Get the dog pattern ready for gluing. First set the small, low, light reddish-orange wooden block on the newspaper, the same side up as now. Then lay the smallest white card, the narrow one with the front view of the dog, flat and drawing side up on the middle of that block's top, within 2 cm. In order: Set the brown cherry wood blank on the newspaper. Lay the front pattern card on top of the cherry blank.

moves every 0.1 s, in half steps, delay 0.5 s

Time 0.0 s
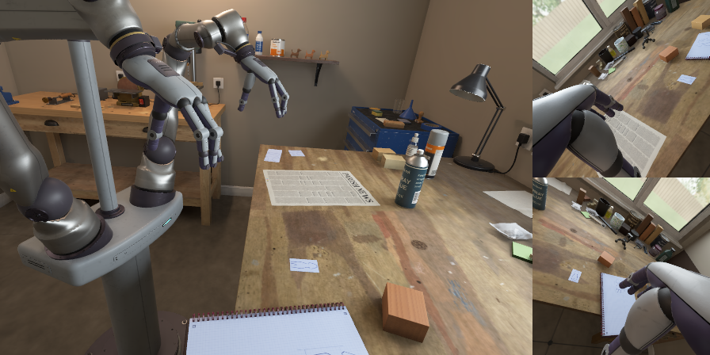C524 R470539367499600500594500465106t516488636i528615637m505616638r482616634 L502539469500600500406500535105t517512636i528385637m505384638r482384634

hold
Rt500498500i500503499m500501500
Rt500491496i501512494m500507496r500503498
Rt500482490i502522486m500515491r499512493
Rt502477485i503524481m500521485r498520487
Rt504480484m500519484r498521485
Rt500488489i501509490r498518484
Rt498495494m500509491r499510490
Ri500502497r499505494
Ri500499501m500501499r500499500
R513506505499490501500t500504503i499493507m500492508r501492507
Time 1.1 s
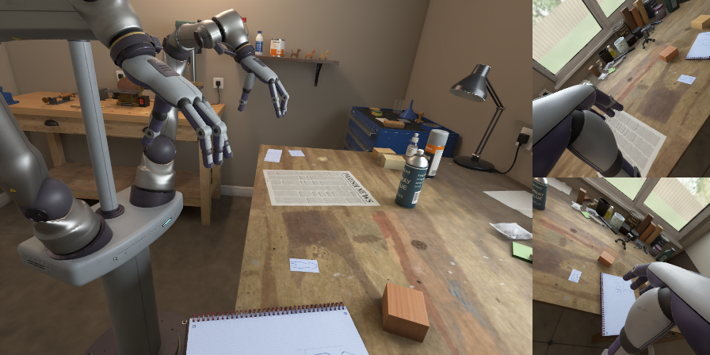C524 R470539367499600500594500465106t517471627i531635625m506630629r481627627 L502539469500600500406500535105t517512636i528385637m506384638r482384634

R534514510496476504500t500508508i499488511m500488511r501489511
R546520511493468504500t500511510i498487511m500488511r501489510
R549520512493464501500t500512509i499494505m500495504
R551520513492464500500t500507505i499495504m500495504r501495504
R552522512492466500500t500501501i500497503r500497503
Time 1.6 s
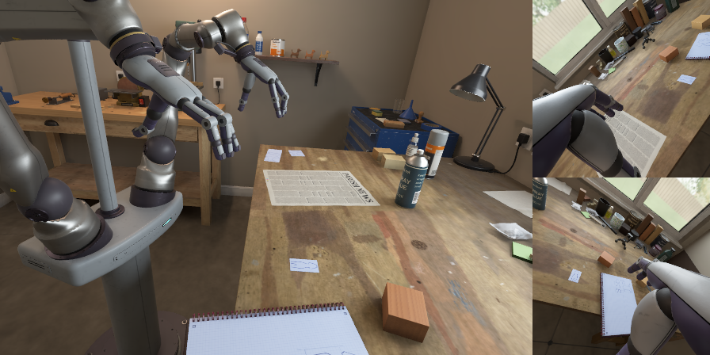C524 R470539367499600500594500465106t517459616i532644615m506645615r479645612 L502539469500600500406500535105t517512636i528385637m505384638r482384634

R551522510493466498500t500499499
R552522509493464496500t500500499r500499501
R555524506490466493500t500502501
R556524505489466491500t500499500i500499500m500499501
R556524505489466491500t500501501
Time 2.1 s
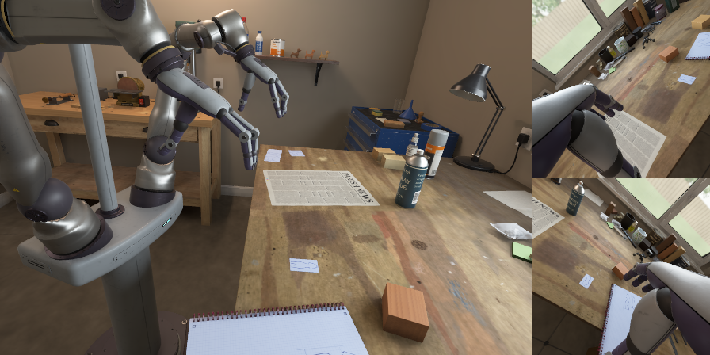C524 R482543370498600493600502494106t517473627i530631627m505632627r481631624 L502539469500600500406500535105t517512636i528385637m505384638r482384634

R559526502489468491500
R561528501489468488500
R559530499486468485500
R562532496485470484500
R564532495485472484500
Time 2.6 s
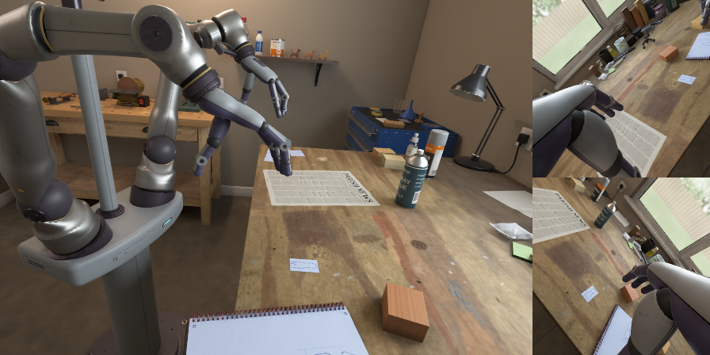C524 R497550372506599485596499527106t517473627i530628630m506629630r481629626 L502539469500600500406500535105t517512636i528385637m506384638r482384634

R565532491484472482500
R567536490482472481500
R565538488481476480500
R566538485481478480500
R564540484480478478500
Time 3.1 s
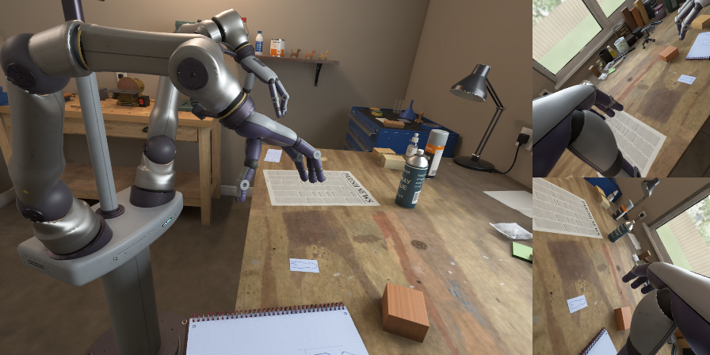C524 R514557372522595477583494555106t517474628i530627630m505628630r481629626 L502539469500600500406500535105t517512636i528385637m505384638r482384634

R564544478477480478500
R565548475477482478500
R565550472475484479500
R562550470474486478500
R561554468471486478500
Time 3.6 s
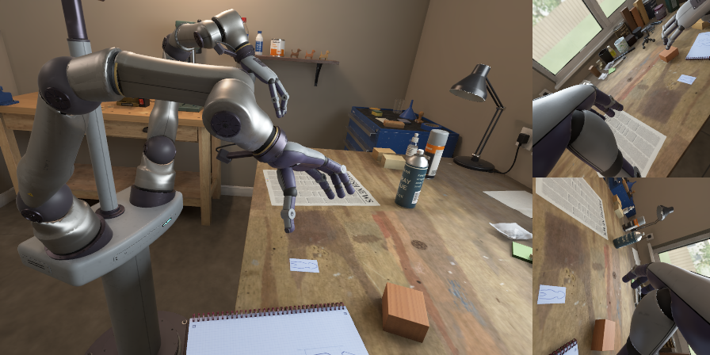C524 R533567368544585470566492575106t517474628i530627630m506628630r481629626 L502539469500600500406500535105t517512636i528385637m506384638r482384634

R555554468472490479500
R548550469475492482500
R532534478483494488500
R513514491492498494500
hold
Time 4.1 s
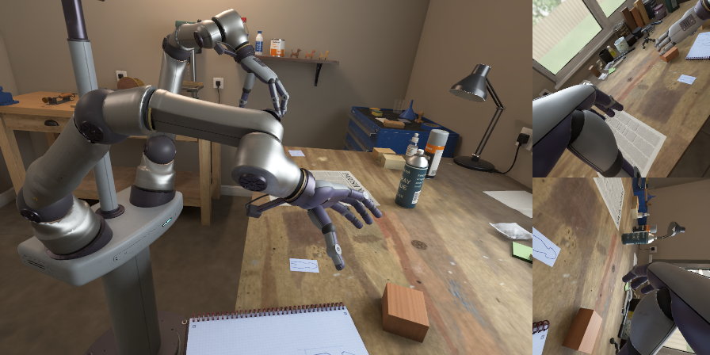C524 R550578362563568463552498585106t517474628i530627630m505628630r481629626 L502539469500600500406500535105t517512636i528385637m505384638r482384634

hold
R503504500
R519526496
R533548491501500501500
R536554488
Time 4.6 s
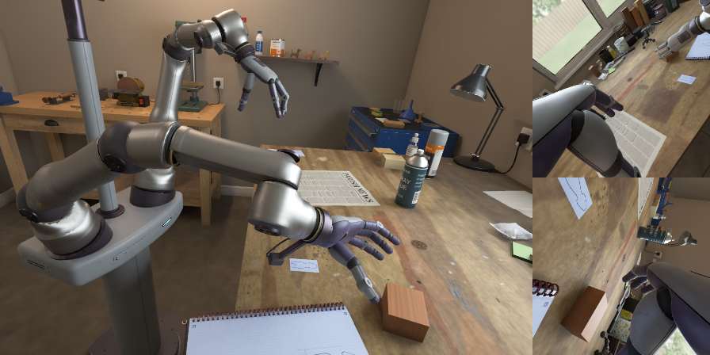C524 R563589354575549456546509588106t517474628i530627630m505628630r481629626 L502539469500600500406500535105t517512636i528385637m506384638r482384634

R534550487
R529542490
R521532494
R513518496
hold
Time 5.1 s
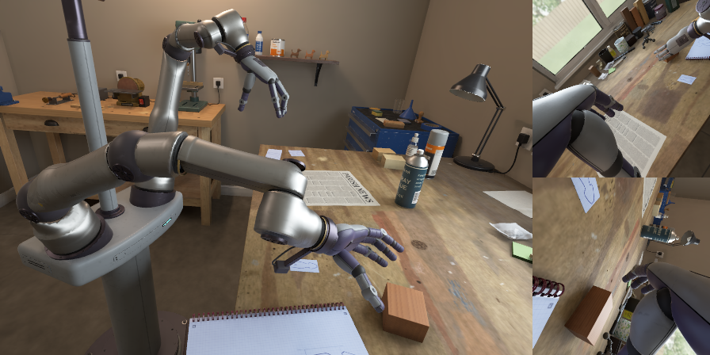C524 R567594353575549456546509589106t517474628i530627630m505628630r481629626 L502539469500600500406500534105t517512636i528385637m505384638r482384634

hold
hold
Rt500505503i499495503m500495503r501494504
hold
Ri499496503m500495503r501494504
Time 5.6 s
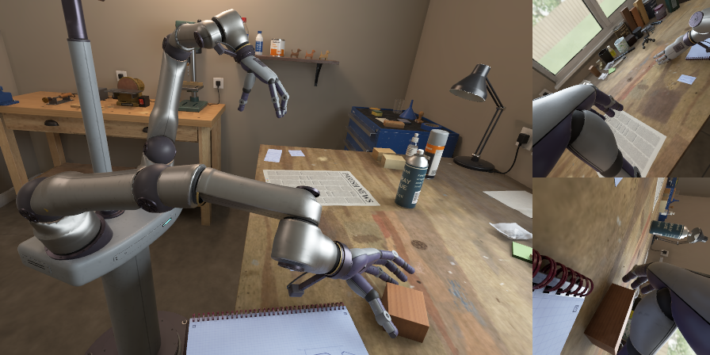C524 R573604351575550456546509589106t517474628i530627630m506628630r481629626 L502539469500600500406500535105t517512636i528385637m506384638r482384634

Rt500502501i500496503m500495503r501494503
Ri500496503m500495503r501494503
Rt500502501i499495503m500495503r501494503
Rt500503502i499494503m500495503r500495502
Rt500505503i499494503m500495502r500495501
Rt500505503i499495502m500495501r500495500
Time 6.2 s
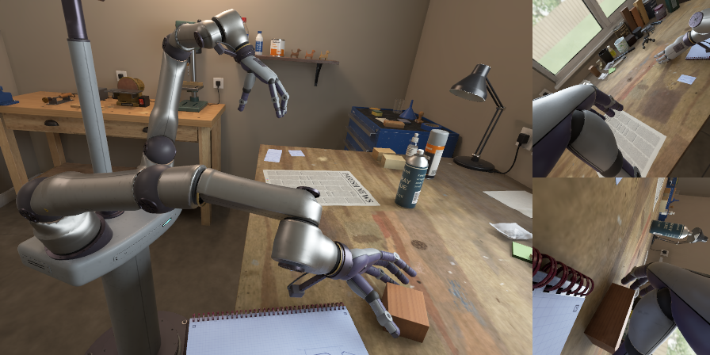C524 R574604351575549456546509588106t517479631i529622633m506623633r482623630 L502539469500600500406500535105t517512636i528385637m505384638r482384634

Rt500505503i500496501m500495500r500495500
Rt500505502i500496500r500495500
Rt500506502i500496500m500496500r500495500
Rt500501501i500496500m500495500r500495500
R500500500i500496500r500495500
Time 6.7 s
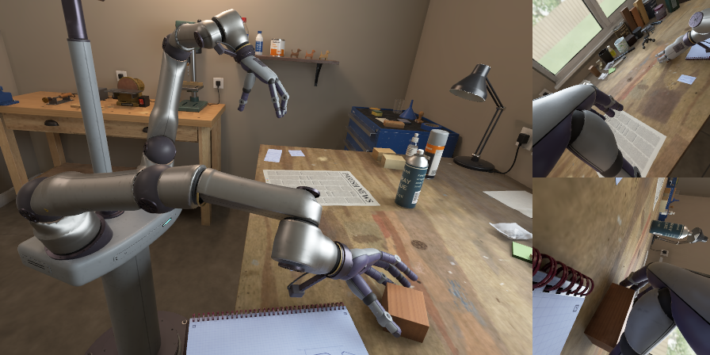C524 R574604351575549456546509588106t516482633i528615637m505615638r482614634 L502539469500600500406500535105t517512636i528385637m506384638r482384634

Ri500496500m500496500r500495500
Ri500496500m500495500r500495500
Ri500496500r500495500
Ri500496500m500495500r500495500
Rt500498500i500496500m500495500r500495500
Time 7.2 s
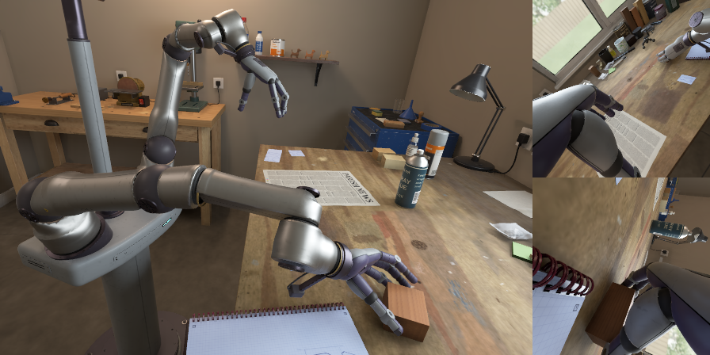C524 R574604351575549456546509588103t516489636i528608638m505609638r483607634 L502539469500600500406500535105t517512636i528385637m505384638r482384634

Ri500501500m500495500r500495500
Rt500498500m500495500r500495500
Rt500508502i500499500m500500499r500499500
Rt500516503i500494500m500499499
Rt500523504i499490500m500496499
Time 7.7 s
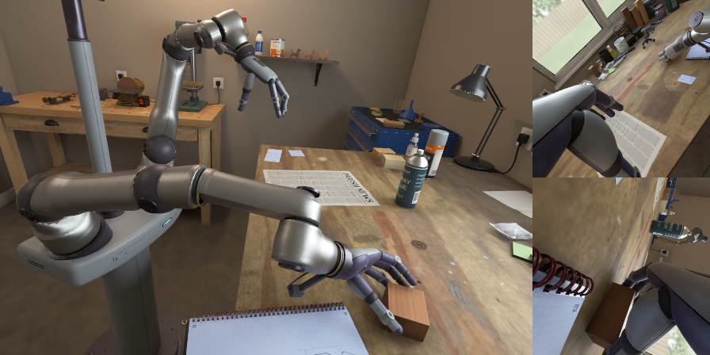C524 R574604351575549456546509588097t516488636i527602638m506602638r484599634 L502539469500600500406500535105t517512636i528385637m505384638r482384634

Rt500521503i499488501m500491500
Rt500516502i499488500m500489499
Rt500515501i499486500m500488499r500499500
hold
hold
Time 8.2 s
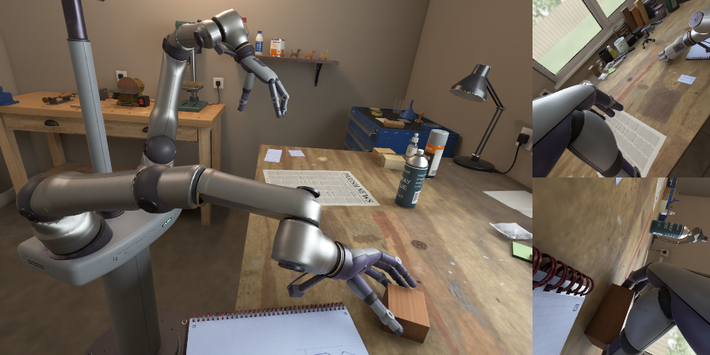C524 R573604351575549456546509588091t517492637i527600638m505600637r484594634 L502539469500600500406500535105t517512636i528385637m505384638r482384634

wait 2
R500484500
R500466503
R498456513
R497458520
R497474514
R498492504
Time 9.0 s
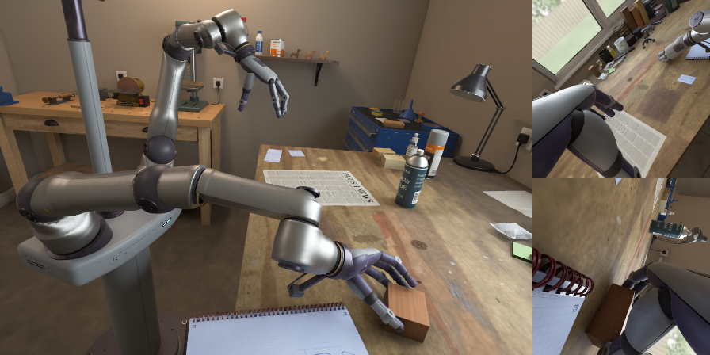C524 R574604351575549457546508589083t517499637i527598638m506598638r484594634 L502539469500600500406500535105t517512636i528385637m506384638r482384634

Rt498513502
hold
R500498506500498500500 L501500504
R495496530500494500500 L503500530500496500500
R490494559500490500500 L508500561500490500500
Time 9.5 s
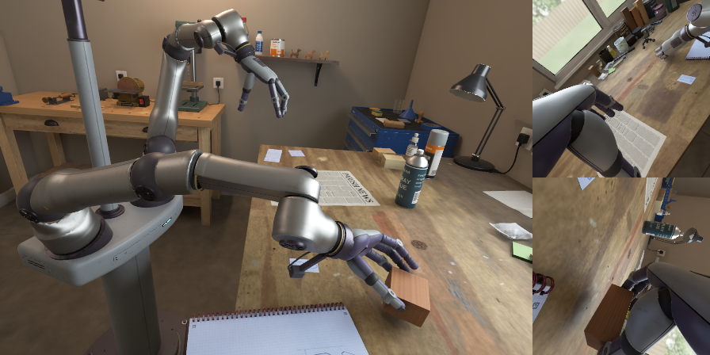C524 R573595354575549456546509588081t517499637i527597638m506597638r484594634 L502539469500600500406500535105t517512636i528385637m505384638r482384634

R486492584499484499500 L511500585500486500500
R484496597500482500500 L514500597500486500500
R482494601500482500500 L511498594500486500500
R482494604500480500500 L510498584501486499500
R482496601501480501500 L508500564501490499500
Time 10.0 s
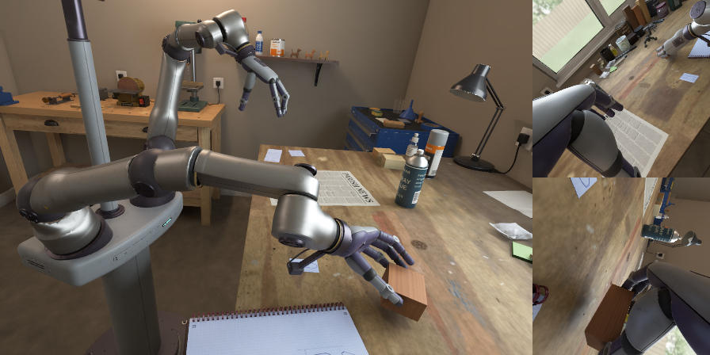C524 R572595358576549459543509590082t516498637i527597638m506597638r484594634 L502539473500600500405500532105t517512636i528385637m505384638r482384634

R484496603501480501500 L507500548503494500500
R484498603500480500500 L505500526503496500500
R482498604500482500500
R484496603500482500500
R484496603500480500500 L500500500500500500500
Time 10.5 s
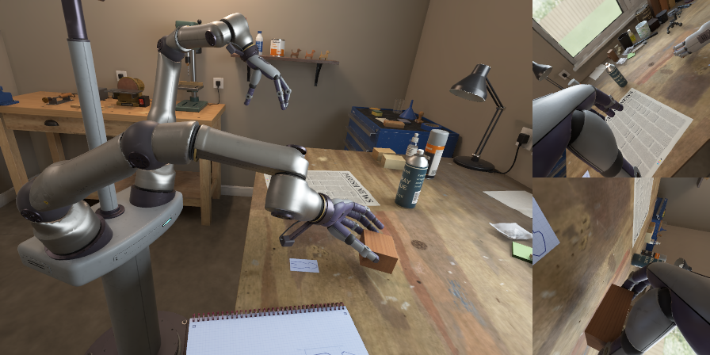C524 R568593386583549472527509596082t515498637i527597638m505597638r484594634 L505539497500600499402500520105t517512636i528385637m506384638r482384634

R482498604500480500500t501513501m500492499
R482498601501480501500
R484500603501480501500
R484502603500480500500
R484502603500480500500
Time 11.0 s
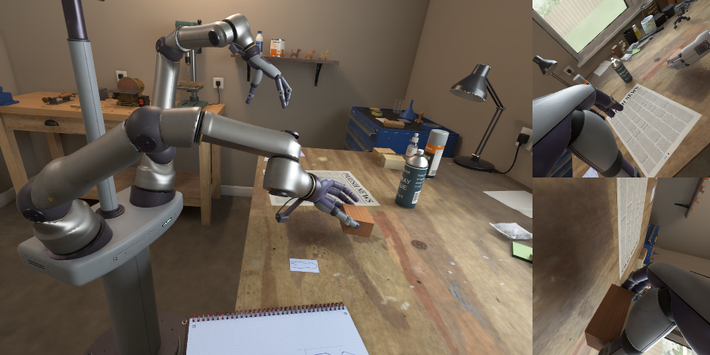C524 R564592412586549485512509599082t515498637i527597638m505597638r484594634 L506539502500600500402500518105t517512636i528385637m505384638r482384634

R484502603500480500500
R484506606500478500500
R485506601501478499500
R484510600500478500500
R484514597500478500500
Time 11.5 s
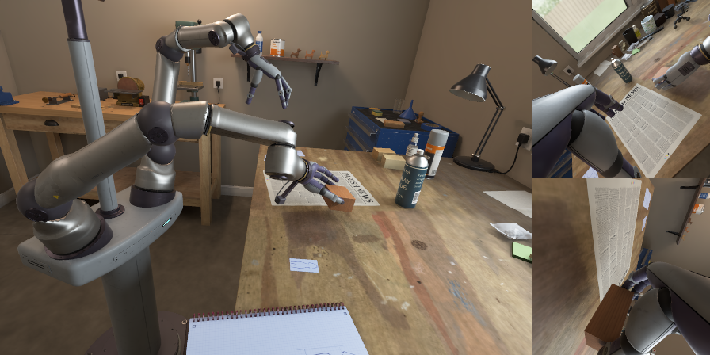C524 R559593444587549503491509599081t516499637i527597638m505597638r484594634 L506539502500600500402500518105t517512636i528385637m505384638r482384634

R486518590501478499500
R490522575501482499500
R494526555500490500500
R494528538
R496526523
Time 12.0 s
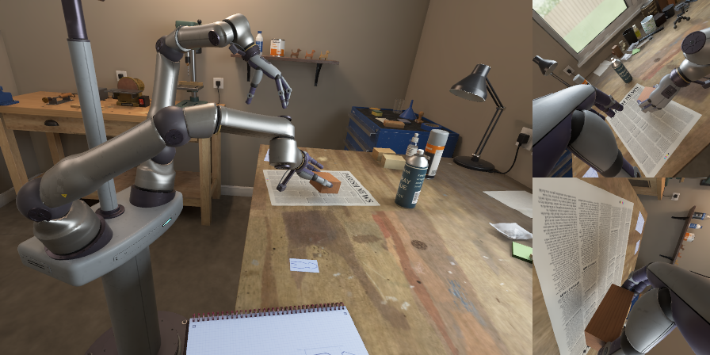C524 R555594473584550521471509595081t516499637i527597638m505596638r484594634 L506539502500600500402500518105t517512636i528385637m505384638r482384634

R498522510
R498514504
R500508500
Rt499513502i500490500m500493500
hold
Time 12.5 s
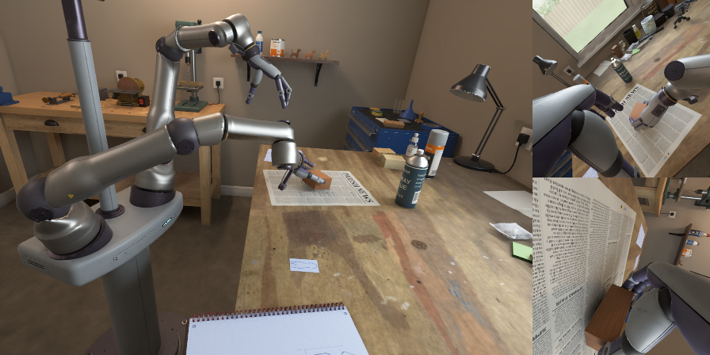C524 R553601490582550529461509592081t516499637i527597638m505596638r484594634 L506539502500600500402500518105t517512636i528385637m505384638r482384634

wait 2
R500506500t500510501i500493500m500495499
Rt500503501i500498500m500498500
R499504499t500499500i500501500m500501500r500501500
R499502499t500499500i500501500m500502500r500502500
Rt500501500m500501500r500501500
R499498499t500500501i500501500m500501500r500502500
R497494497t500497500i500504500m500504500r500504500
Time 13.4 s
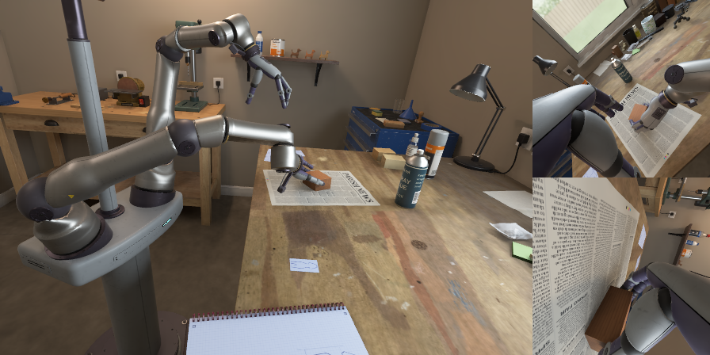C524 R552603491582549530461508592082t516498637i527596638m505596638r484594634 L506539502500600500402500518105t517512636i528385637m506384638r482384634

R492484494t500489497i502516499m500515500r499515500
R483474491t500482492i502520497m500520498r498523498
R476462486t500480490i502521493m500520495r498519497
R469452482t501484491i502515492m500515494r498517493
R463440478t500493495m500511494r499511494
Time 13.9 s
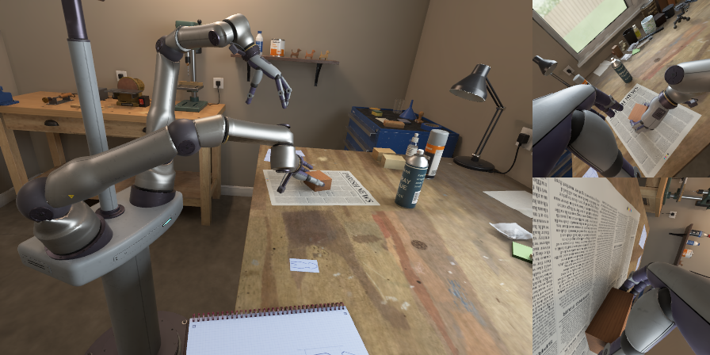C524 R552604490582549530461509592087t516495637i527598638m506598638r484595634 L506539502500600500402500518105t517512636i528385637m505384638r482384634

R460436477t500500499r499508495
R474460486t500504502
R490488495r500502499
hold
hold
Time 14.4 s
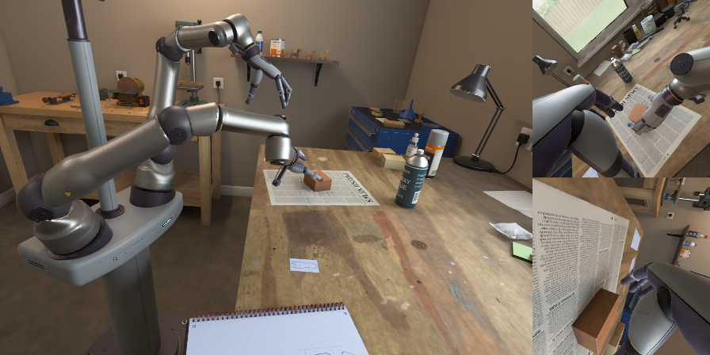C524 R547595487582549530462509592106t516473628i529624632m506622634r482620631 L506539502500600500402500518105t517512636i528385637m505384638r482384634

hold
Lt519490502i501492497m500496500r500499500
Lt552458496i503477488m500486497r499491497
Lt565425477i504468480m500468492r498481493
Lt541404455i504466473m500457480r497470485
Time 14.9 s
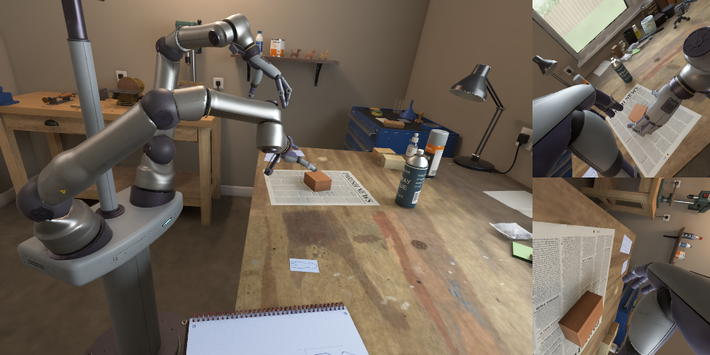C524 R541586484582549530462509592106t517474628i530628630m505629630r481629626 L506539502500600500402500518105t517512636i528385637m505384638r482384634

Lt495412450i503478479m500467481r497467478
Lt475444467r498482487
Lt483479488i500499499m500492492r499490490
Lt493497501i499505506m500503503
Lt495508511i499510510m500549526r502523516
Lt487515516i497522518m500611512r508583523
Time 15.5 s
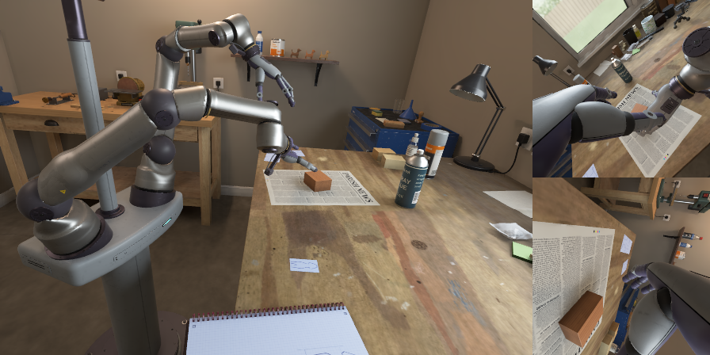C524 R541586484582549530462509592106t517475628i530628630m506629630r481629626 L506539502500600500402500518073t587442615i532353618m505353630r480365627

Lt478520516i497525518m500623469r511620486
Lt477517509m500585444r508601450
Lt484509503m500531460r503551448
Lt493504500i499506504m500506487
Lt498503501m500502492r500503490
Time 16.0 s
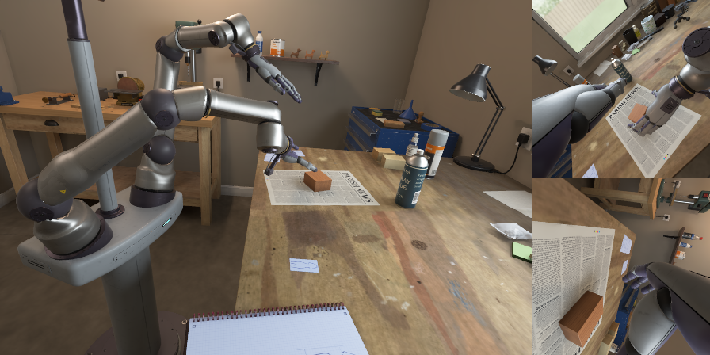C524 R541586484582549530462509592106t517475628i530628630m505629630r481629626 L506539502500600500402500518027t564391588i533347613m505347626r479348614

R500496494 Lr500501494
R497484473501506507500 Lt500502501
R493470446502514517500 Lt500501500i500500499
R490458425503518524500 Li500499499m500500499
R486456415505522528500 Li500500499
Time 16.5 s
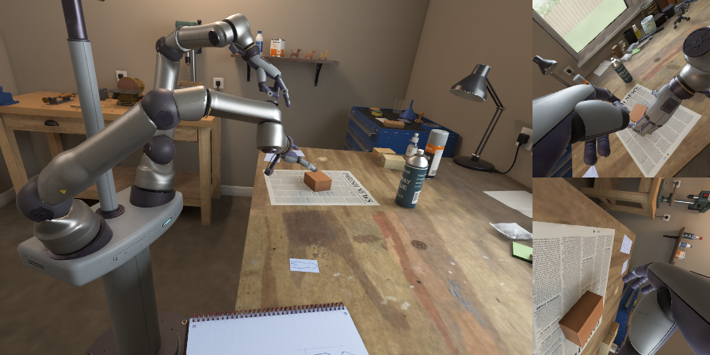C524 R541586484582549530462509592106t517475628i530628630m505629630r481629626 L506539502500600500402500518000t536412603i530373631m505471591r489474583

R482456407505526528500 Li500501500
R479458407503526527500
R476460407503526527500
R475464411503526527500
R475468414503528527500
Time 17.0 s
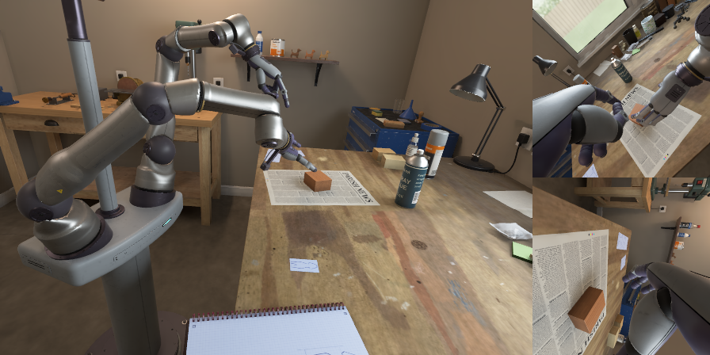C524 R540581474578558524469503595106t517475628i530628630m505629630r481629626 L506539502500600500402500518000t536414604i529375632m505472584r489475577

R472468414503530524500
R467470415504530521500
R466472417504530521500
R466474420505532523500
R464476421504532521500
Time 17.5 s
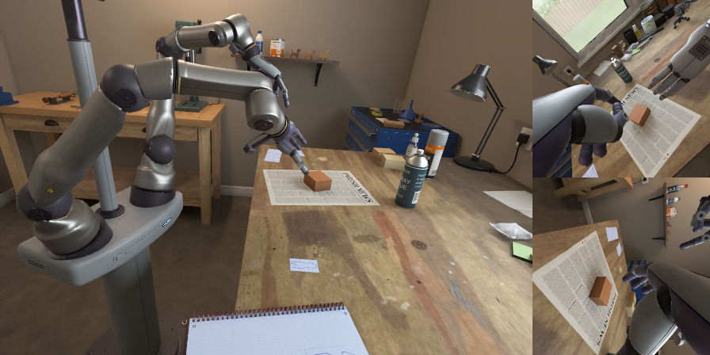C524 R533571448565576509493494600106t517475628i530628630m505629630r481629626 L506539502500600500402500518000t536414604i529376632m505472584r489475577

R462476421502532520500
R462478424504534519500 L500502497
R460480425505534517500 L502514473500498497500
R457478428505534517500 L505528446499498496500
R459480429504534516500 L504540425499498493500
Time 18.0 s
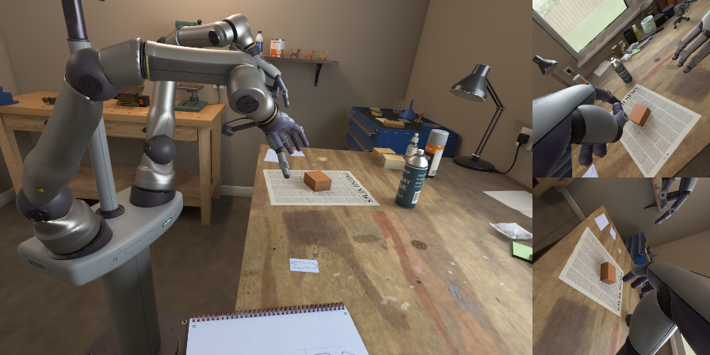C524 R523563424548588496524491597106t517475628i530628630m506629630r481629626 L506539502500600500402500518000t536414604i529376632m506472584r489475577

R457480431505534514500 L506546412499498493500
R456482432504534513500 L506548407499498493500
R455482435504536513500 L507550408499496493500
R454482436505536511500 L506550407497496491500
R454484439504536510500 L507550405497498491500
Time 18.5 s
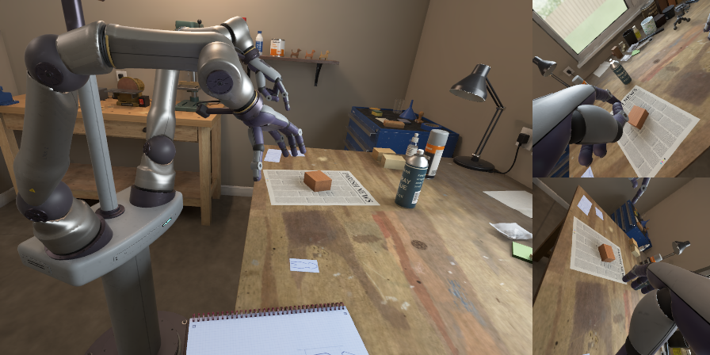C524 R511557402529595488554494584106t517475628i530628630m506629630r481629626 L507542496501600500401501517000t536414604i529376632m505472584r489475577

R455484443503536509500 L507548408499498493500
R452484440505536509500 L506550407497498494500
R452484443505536506500 L506548410497498494500
R452484446505536506500 L507548408499496493500
R451486447504536504500 L507548408499496493500
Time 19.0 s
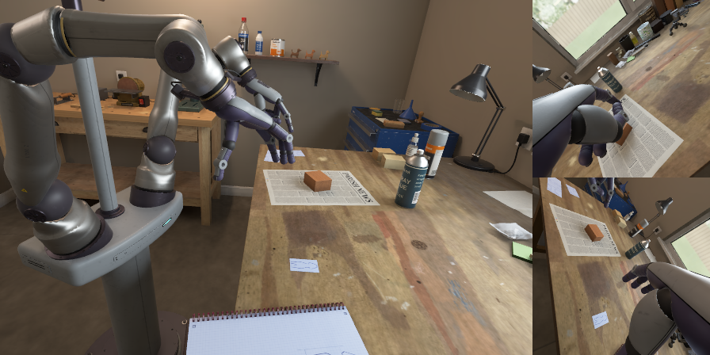C524 R498553384513598486579498561106t517475628i530628630m505629630r481629626 L509555471509600500401509513000t536414604i529376632m506472584r489475577

R451486447504536504500 L509550407497498491500
R451484450504536504500 L506550407497498491500
R452486452504536502500 L507550408499496493500
R451486453503536500500 L507550411499496493500
R452484455503538500500 L509550410497498491500
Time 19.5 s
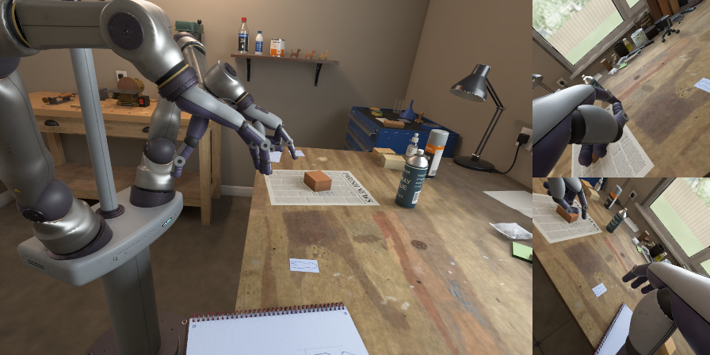C524 R485548368502599489595502530106t517475628i530628630m505629630r481629626 L512568446516599500402516510000t536414604i529376632m506472584r489475577

R449484454504538499500 L509552410497498491500
R449486457504536499500 L507552411497496491500
R448484459503536497500 L507556411499496490500
R450484462503536497500 L507556420499496490500
R454486466503532497500 L505552432497498491500
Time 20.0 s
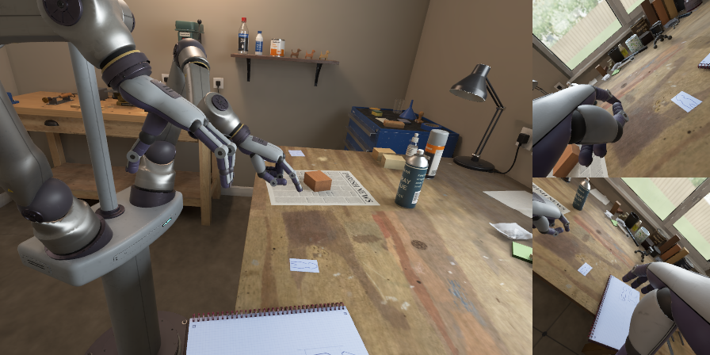C524 R472545356497600493600503499106t517475628i530628630m505629630r481629626 L514580422522598500403522507000t536414604i529376632m506472584r489475577

R461488470502526496500 L505548446499498493500
R479492484500516497500 L502528470
hold
L501500501499500499500
R500500500
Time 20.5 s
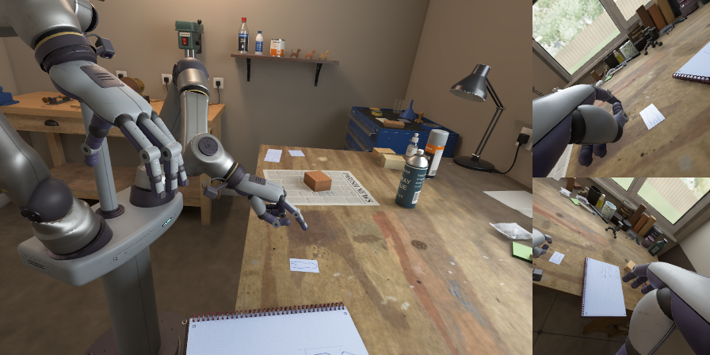C524 R457540343498600499592502460106t517475628i530628630m506629630r481629626 L517596396531595500405531503000t536414604i529376632m506472584r489475577

hold
L500502500
R500500500 L500522500
L501542501
L501546501
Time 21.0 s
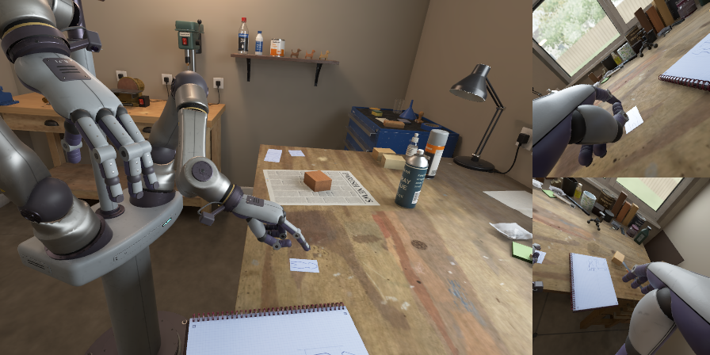C524 R452538339500600500586500449106t517475628i530628630m505629630r481629626 L517603388534594500406534502000t536414604i529376632m505472584r489475577

L500538500
L500530500
L500524500
L500514500
Li500502501
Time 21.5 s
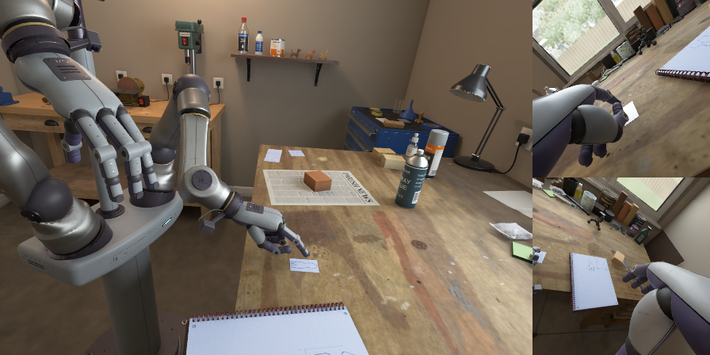C524 R452538339499600500586500449106t517475628i530628630m506629630r481629626 L518609388534594499406534502000t536414604i529376632m505472584r489475577

Li500502501
hold
L499504501i500503502
L484504501
L466504502
